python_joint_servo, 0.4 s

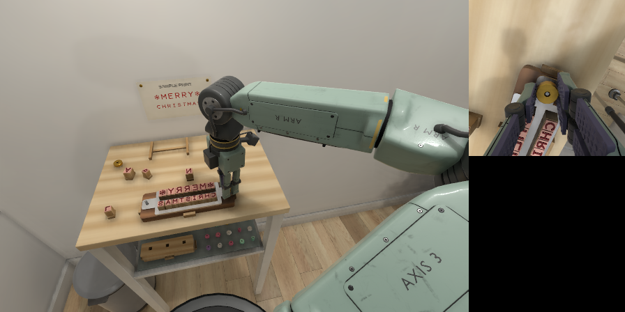R joints 79 116 -79 127 -63 82 118, 582 -63 44, 0 0 -100, -94 -35 0, 24. Torso joints 580. Base. Camera 237 -16 475, 72 -14 -68, -19 -98 0
arm.servo_j([1.386, 2.024, -1.387, 2.217, -1.106, 1.438, 2.053])
arm.gripper.move(0.024)
torso.move(0.580)
base.move(0.000, 0.000, 0.000)

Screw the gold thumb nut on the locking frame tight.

arm.servo_j([1.381, 1.999, -1.381, 2.219, -1.122, 1.457, 2.030])
arm.gripper.move(0.039)
torso.move(0.581)
